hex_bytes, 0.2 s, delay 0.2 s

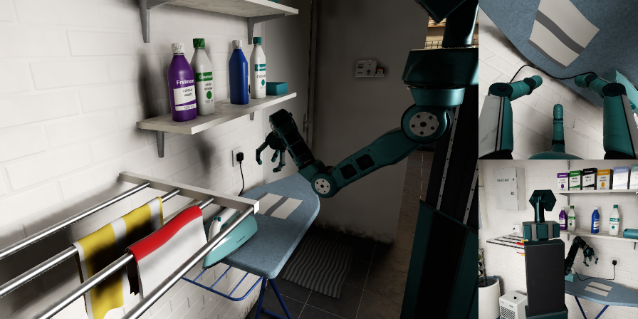R 111 423 1170, -26 92 29, -49 13 -86, 61, tips 0 -39 152, 34 20 152, -34 20 152. Camera 1533, -1 33 95, 100 4 0

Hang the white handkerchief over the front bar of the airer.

8437E8A4476997879994D800800800800800800800800800
